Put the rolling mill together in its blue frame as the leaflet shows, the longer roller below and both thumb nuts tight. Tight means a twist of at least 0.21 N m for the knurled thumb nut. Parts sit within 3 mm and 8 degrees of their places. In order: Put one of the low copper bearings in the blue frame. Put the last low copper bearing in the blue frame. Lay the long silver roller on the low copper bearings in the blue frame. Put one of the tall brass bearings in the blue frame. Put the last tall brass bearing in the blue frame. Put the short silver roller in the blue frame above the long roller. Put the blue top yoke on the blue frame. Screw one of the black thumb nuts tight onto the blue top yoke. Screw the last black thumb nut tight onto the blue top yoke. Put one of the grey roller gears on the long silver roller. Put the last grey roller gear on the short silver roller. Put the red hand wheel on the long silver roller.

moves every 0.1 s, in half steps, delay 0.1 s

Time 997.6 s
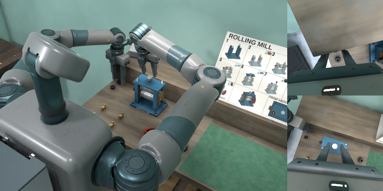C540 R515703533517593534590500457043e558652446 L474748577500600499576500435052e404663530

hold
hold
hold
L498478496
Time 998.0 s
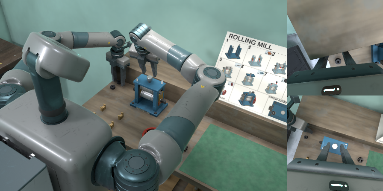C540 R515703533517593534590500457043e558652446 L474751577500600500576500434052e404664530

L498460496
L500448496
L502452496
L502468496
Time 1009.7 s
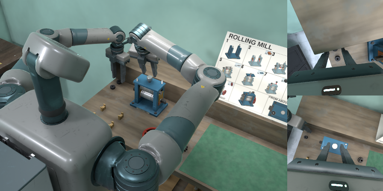C540 R515703533517593534590500457043e558652446 L475746577500600500576500435052e403662530

L500528496
L500512496
hold
hold
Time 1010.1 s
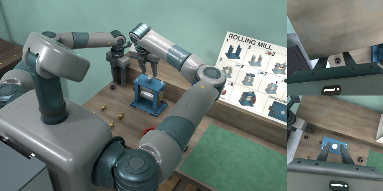C540 R515704533517593534590500457043e558652446 L475751577500600500576500435052e404665530

hold
L500478498
L500458498e520478501
L500446498e516476501
L498450498e518476501
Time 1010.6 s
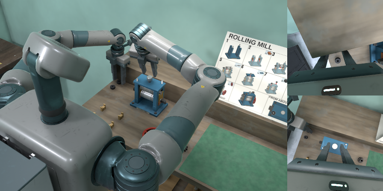C540 R515704533517593534590500457043e558652446 L475748577500600500576500435052e404664530

L498466498e522492501
hold
hold
hold
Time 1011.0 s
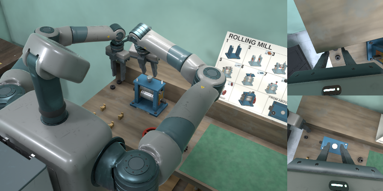C540 R515704533517593534590500457043e558653446 L475742578500600500576500435052e403660530

hold
L500520494
L500542492
L498554492
L500548494
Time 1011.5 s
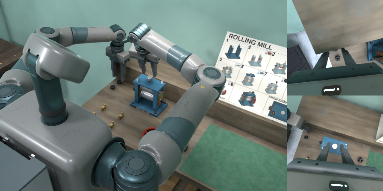C540 R515703533517593534590500457043e558653446 L475743578500600500576500435052e403661530

L500530496
hold
hold
hold
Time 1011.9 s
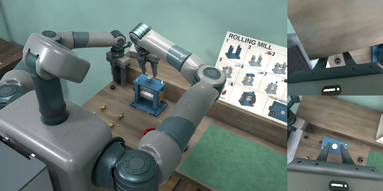C540 R515703533517593534590500457043e558653446 L475751577500600500576500435052e404664530

hold
L500478498
L500458498
L500446498
L500450496
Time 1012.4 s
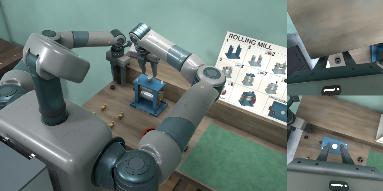C540 R515704533517593534590500457043e558653446 L475750577500600500576500435052e404663530

L500464496
hold
hold
hold
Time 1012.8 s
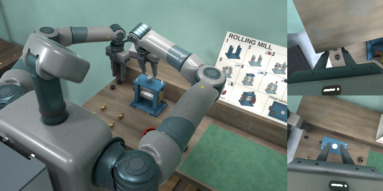C540 R515703533517593534590500457043e558653446 L475742577500600500576500435052e403660530

hold
L500520496
L498540498
L498552498
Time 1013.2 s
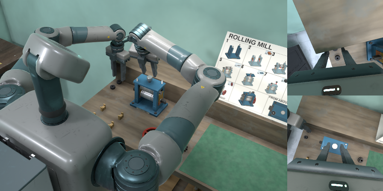C540 R515703533517593534590500457043e558653446 L475742577500600500576500435052e403660530

L498546496
L498528496500502500500
hold
hold
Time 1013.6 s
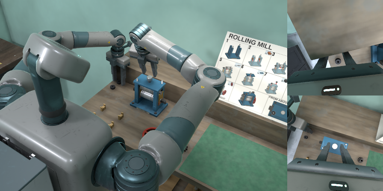C540 R515704533517593534590500457043e558653446 L475751578500600500576500435052e404664530

hold
L500478496
L500460498
L500448496
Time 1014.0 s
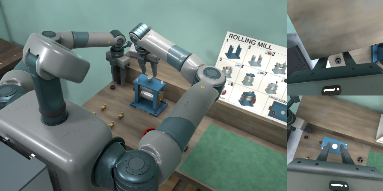C540 R515703533517593534590500457043e558653446 L474750577500600500575500434052e404664530

L500452494
L500468494
hold
hold
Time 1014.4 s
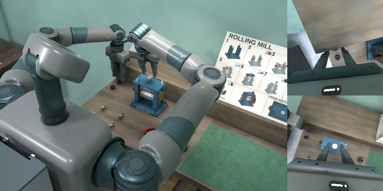C540 R515703533517593534590500457043e558653446 L475742577500600500575500434052e403661530

hold
L500518496
L500538494
L500548494
L502544496
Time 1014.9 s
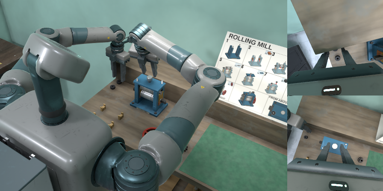C540 R515703533517593534590500457043e558653446 L475745577500600500575500434052e403662530

L502526496502498500500
hold
hold
L500500496500500500500
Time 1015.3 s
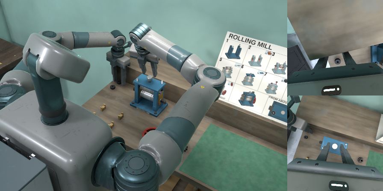C540 R515704533517593534590500457043e558653446 L475751577500600500576500435052e404665530

hold
L500498496
hold
hold
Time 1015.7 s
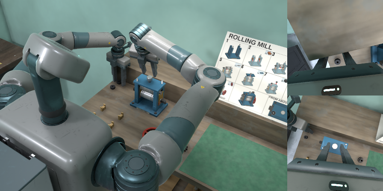C540 R515703533517593534590500457043e558653446 L475751577500600500576500435052e404665530

hold
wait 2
L500476496
L500456498
L500446498
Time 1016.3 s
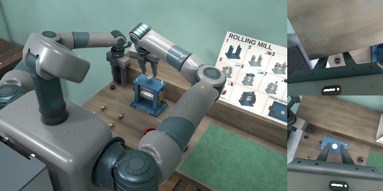C540 R515704533517593534590500457043e558653446 L475750577500600500576500435052e404664530

L498452498
L498468498
hold
L500494498
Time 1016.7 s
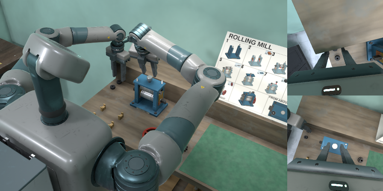C540 R515703533517593534590500457043e558653446 L475742577500600500576500435052e403661530

hold
hold
hold
hold
hold
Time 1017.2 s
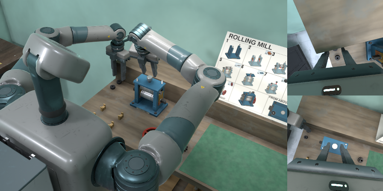C540 R515703533517593534590500457043e558653446 L475742578500600500576500435052e403660530

L500500496
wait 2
L498522496
L496544494
L496554494
L496548496
L498528496
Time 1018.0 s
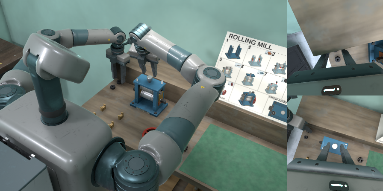C540 R515703533517593534590500457043e558653446 L475747577500600500576500435052e404663530

L498514496
hold
hold
hold
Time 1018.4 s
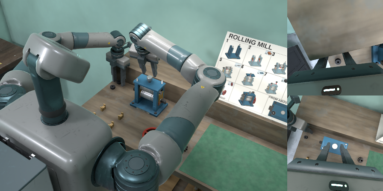C540 R515703533517593534590500457043e558653446 L474751577500600500576500435052e404665530

L498478496
L498458496
L498444496e512474501
L500448496e514474499
L500464496
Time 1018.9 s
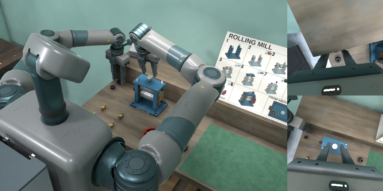C540 R515703533517593534590500457043e558653446 L474746577500600500576500435052e403663530

hold
hold
hold
hold
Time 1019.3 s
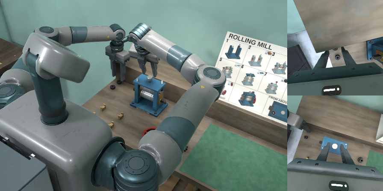C540 R515703533517593534590500457043e558653446 L474742577500600500576500435052e403659530

L500518496
L500538496
L500550496
L500544496
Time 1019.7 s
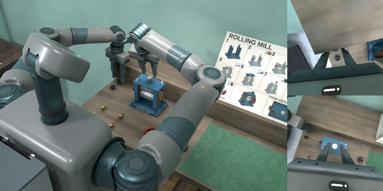C540 R515703533517593534590500457043e558653446 L474746577500600500576500435052e403661530

L500528496502502500500
hold
hold
hold
